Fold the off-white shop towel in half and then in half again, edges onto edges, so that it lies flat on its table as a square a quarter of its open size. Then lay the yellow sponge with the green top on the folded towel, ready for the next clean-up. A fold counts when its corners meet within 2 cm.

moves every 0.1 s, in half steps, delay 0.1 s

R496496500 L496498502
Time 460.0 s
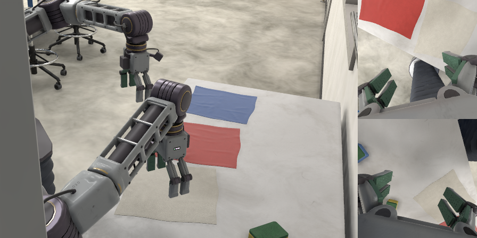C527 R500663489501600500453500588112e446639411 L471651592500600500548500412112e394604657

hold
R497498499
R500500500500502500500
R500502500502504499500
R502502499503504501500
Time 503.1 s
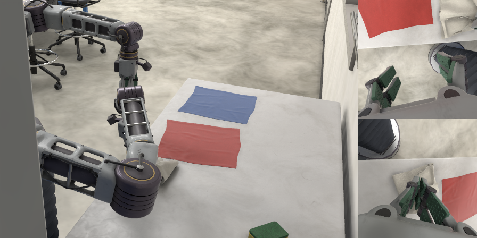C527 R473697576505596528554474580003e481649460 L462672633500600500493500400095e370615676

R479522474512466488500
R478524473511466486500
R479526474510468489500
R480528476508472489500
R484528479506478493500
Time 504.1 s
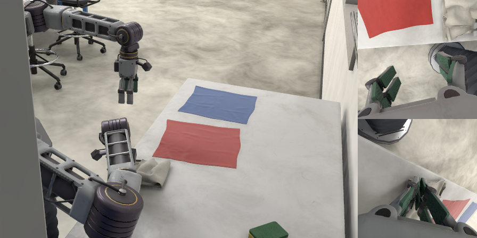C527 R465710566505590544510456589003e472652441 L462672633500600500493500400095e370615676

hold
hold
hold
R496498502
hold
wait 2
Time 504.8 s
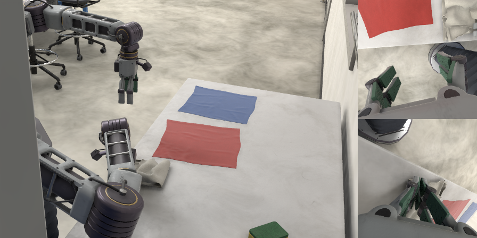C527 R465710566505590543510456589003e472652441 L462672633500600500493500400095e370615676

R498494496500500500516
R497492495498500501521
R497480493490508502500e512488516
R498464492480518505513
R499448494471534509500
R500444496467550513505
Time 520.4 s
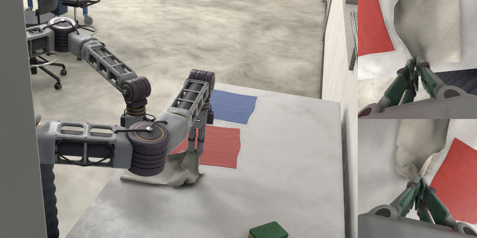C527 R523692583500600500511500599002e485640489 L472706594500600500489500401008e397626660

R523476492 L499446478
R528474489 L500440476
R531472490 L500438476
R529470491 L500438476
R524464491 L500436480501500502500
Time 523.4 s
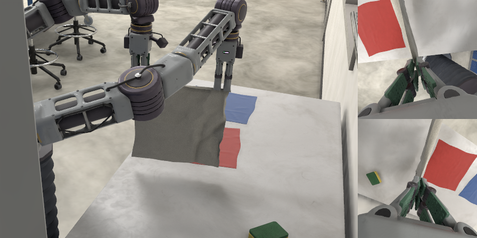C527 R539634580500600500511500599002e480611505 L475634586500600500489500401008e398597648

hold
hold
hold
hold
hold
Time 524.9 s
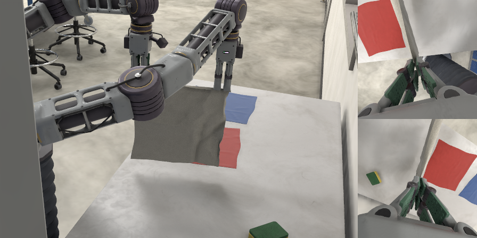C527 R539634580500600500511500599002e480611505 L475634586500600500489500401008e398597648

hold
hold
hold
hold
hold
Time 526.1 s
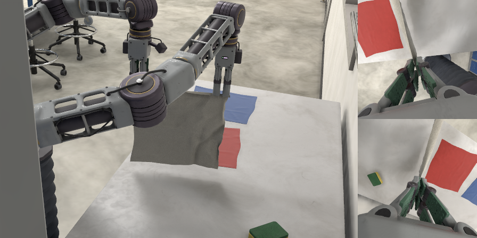C527 R539638575501600499511501599002e482613499 L474638581500600500489500401008e400598647

R489546434e511530429 L490546436
R490548436e508534432 L491548438
R490552436 L491552438
R490552436 L491550438
R490552436 L489552439
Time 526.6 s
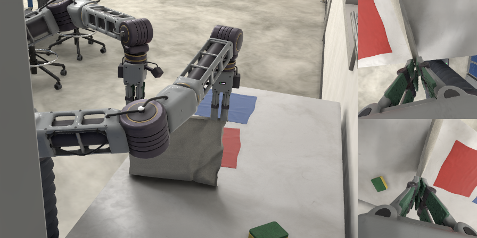C527 R537651558501600500511499599002e484620477 L473651564500600500489500401008e406601641

R489550439 L489550439
R489550439 L489550439
R489552439 L489552439
R492550440 L490552441
R490550441 L491552442
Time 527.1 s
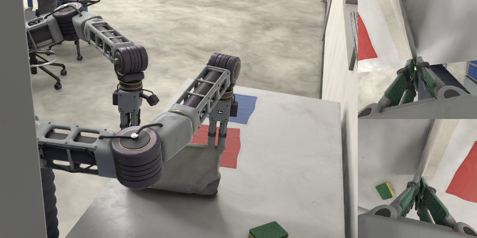C527 R535666541501600500511500599002e482627459 L471666548500600500489500401008e412606632

R492550444 L492550444
R491548447 L491548447
R491548449 L492546451e518518458
R492546451 L491546451
R493540457 L491540458
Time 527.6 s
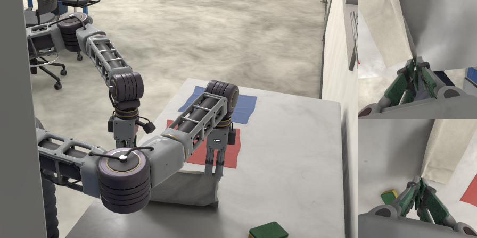C527 R534680527501600500511500599002e477632445 L469679533500600500489500401008e418611621

R494528468 L494530468
R493516481 L494516483
L496504495
hold
hold
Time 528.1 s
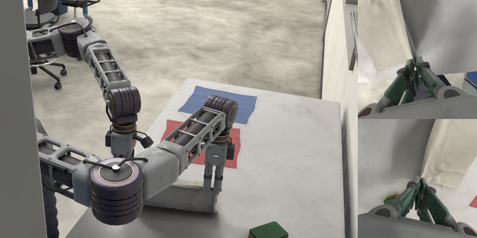C527 R533686521501600500511500599002e473635439 L469685527500600500489500401008e420614616

hold
hold
R498496501
R499496503
R499496503
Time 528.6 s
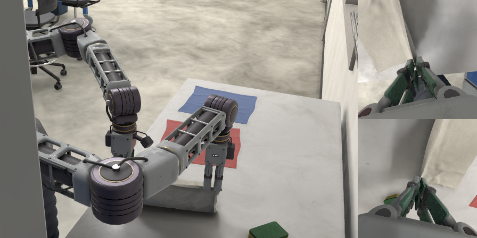C527 R533685521501600500511500599002e473635439 L469685527500600500489500401008e420614616

hold
hold
hold
R498500519 L497502521
R499504540498500501500 L500506547
R500510562496500500500e529500557 L502512570498502501500
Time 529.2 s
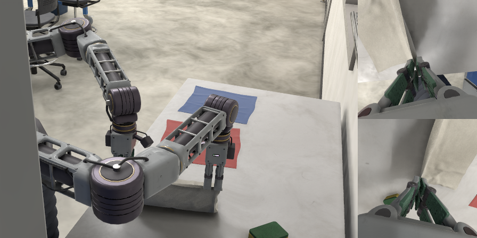C527 R533686522501600500511500599002e474635440 L469686529500600500489500401008e420614617

R502514570496502500500 L502514581496502502500
R502518574497502499500 L501518583496502500500
R501524572497502499500 L501524581
R501528572 L501530577498502501500
R503532572499500498500 L502534574
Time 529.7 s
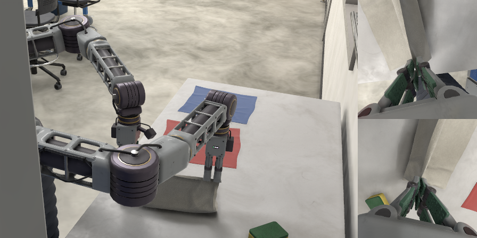C527 R534691540499600497512503599002e481636456 L470691549500600497488497401008e415617633

R502536570 L501536572
R502538565497500499500 L501540568
R503536554 L499536555498500501500
R501534544 L499534545
R498534534 L499534536
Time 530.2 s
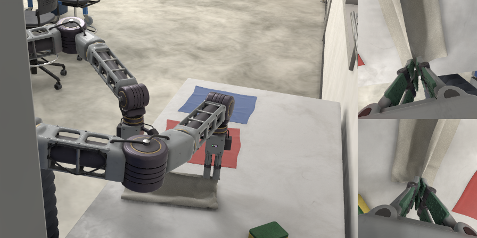C527 R536701557499600495513505599002e485640473 L472701566499600496487496401008e409622645

R498534529 L498534529e493514512
R500532524 L499532527e493510510
R499526522 L499528522
R500514513 L497516512
R498502505
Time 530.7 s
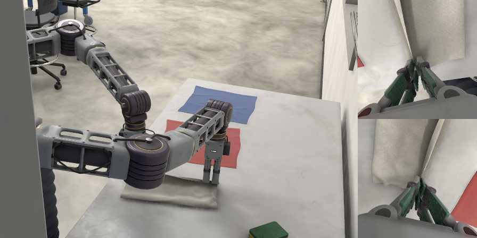C527 R536709564499600495513505599002e485644481 L472709574499600496487495401008e407626649

L496496500
hold
hold
L498496505
L498498510
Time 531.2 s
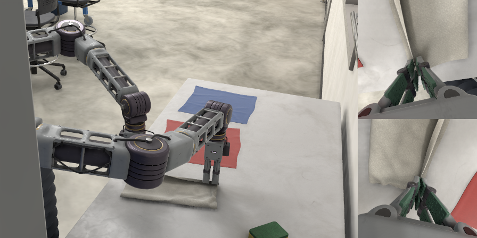C527 R537711565500600495513505599002e485644482 L472711574499600496487496401008e407626649

L497498508
R497496499500500500514 L495498504500500500508
L496496502
hold
R496496502
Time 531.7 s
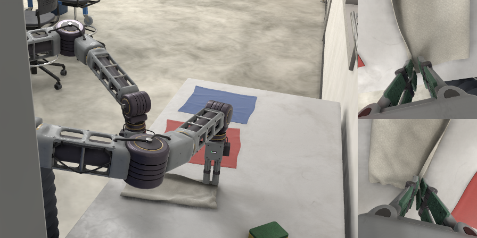C527 R537711565499600495513505599013e485644481 L472711576499600496487496401016e406626650

R497496504500500500503 L499498503502500499503
R497498512509500500500 L499500512508500498500
R499502522517500499500 L499502522516500497500
R501504526516500497500 L499502527516500497500
R501500526513500499500 L499500527512500497500
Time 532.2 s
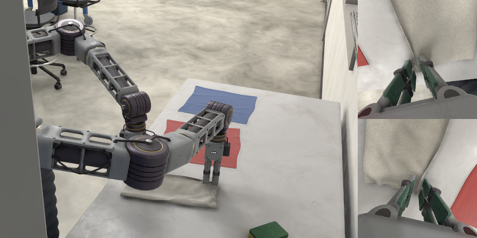C527 R537711567499600499513501599019e485645481 L473711577500600499487499401019e407625648

R499496527508500498500 L501498526506500499500
R499490522504500498510 L500490524504500500511
R498468514502500499500 L500470513
R496446502502502499517 L497446504500500500520
R487432495500508500500 L497430508
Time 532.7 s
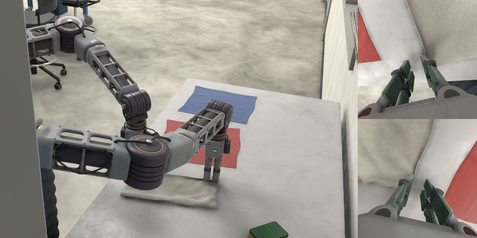C527 R538710574500600507513493599029e485645483 L473710584501600508487508401030e406622649

R473432495500518500507 L497424521497500499518
R453442498498534501500 L496428548496500500500
R432458501497550504504e500482482 L495434571494500501518
R421470502497558504500 L496444581494500501500
R420476500497560504503 L497450579495500503514
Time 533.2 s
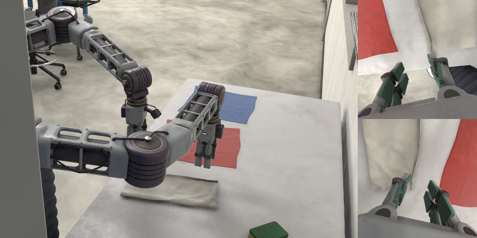C527 R529695573502600507535493593047e485640477 L473692592501600505487505401065e398615656

R420480498497560504500 L496456572496500502500
R416486500497560504500 L497458565496500502500
R413490499495560504503 L498462561496500502506e472490520
R410494500495560504500 L496466557
R410496500497558504503 L497470550500498500506
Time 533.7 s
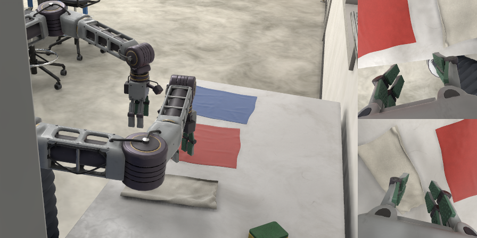C527 R510691573503600505575495566052e485638472 L473682609500600501487501401081e388613665

R407498499497558504500 L498474543
R409500499497558504503 L498474538500500500504
R407502499498560505500 L496476535
R407502499498558505500 L496476535
R420500500497550504500 L497480530
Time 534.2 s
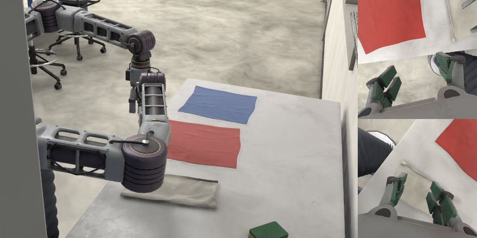C527 R485692573501600501599498513059e484640471 L473675623500600500487500401093e382611669

R436500499496538502500 L498484525
R462500500498524501500 L500490513
R484500499 L499494503500500500503
R496498497501502502500
hold
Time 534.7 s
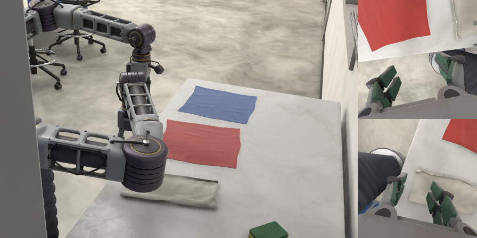C527 R471692573500600500599500483059e485641474 L473672628500600500487500401095e381611670

hold
hold
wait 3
L499496498
hold
hold
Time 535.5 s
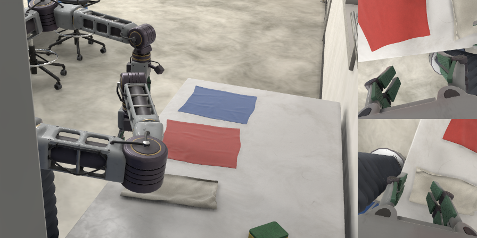C527 R471692573500600500599500483059e484641473 L473672628500600500487500401096e381611670

R497500499500500500490
R496516491499498498500
R494536483499494498478
R494548478501494497500
R494548478501494497493
R494542483499494498500
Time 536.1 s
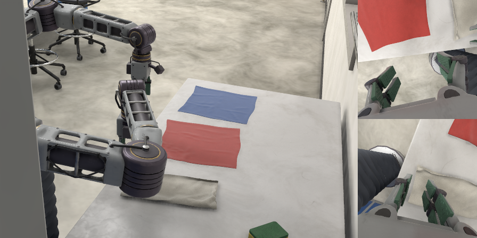C527 R471699570501600500599499486037e484644471 L473672628500600500487500401096e381611670

R494538487499496498500
R497534495
R496532497e499506503
R499528498
R498522501
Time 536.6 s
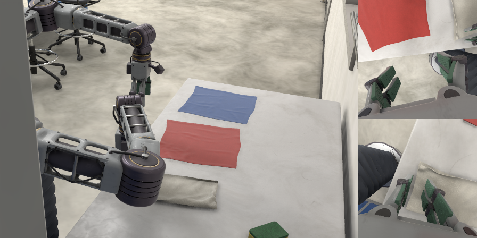C527 R470710568502600499599498489033e483647468 L473672628500600500487500401096e381611670

R497512499
hold
hold
hold
R497498499
R497502499
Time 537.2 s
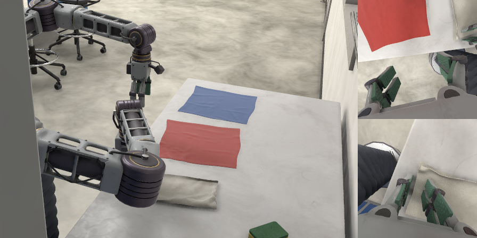C527 R470713568502600500599498489033e483648469 L473672628500600500487500401096e381611670

R497504499
R500506500
R499506498
hold
hold
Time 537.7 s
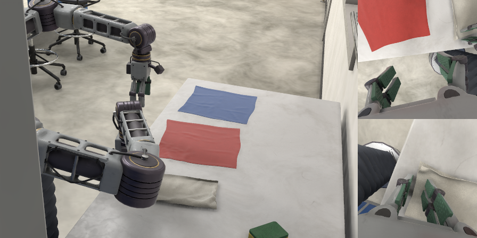C527 R470714568503600500599497489033e483648469 L473671628500600500487500401096e381611670

hold
R499506498
R501506497 L499498498
R503504496500500500493
R504504498
R504504498499500503489
